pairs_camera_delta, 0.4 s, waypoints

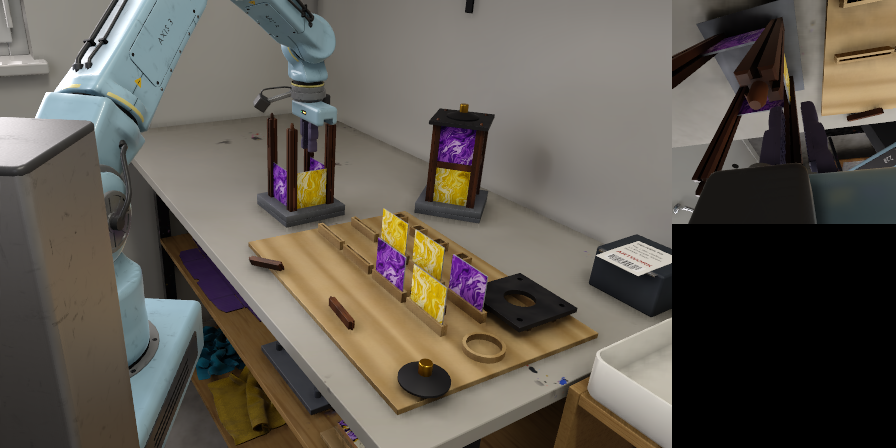R -58 -162 1159, -3 90 42, 53 38 -76, 16. Base. Camera 504, 3 -91 -42

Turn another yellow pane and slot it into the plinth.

position x=+26 y=+3 z=-30 rotation rx=-0.1 ry=-12.0 rz=-5.3 | base forward=+0 left=+0 turn_left=+0.0
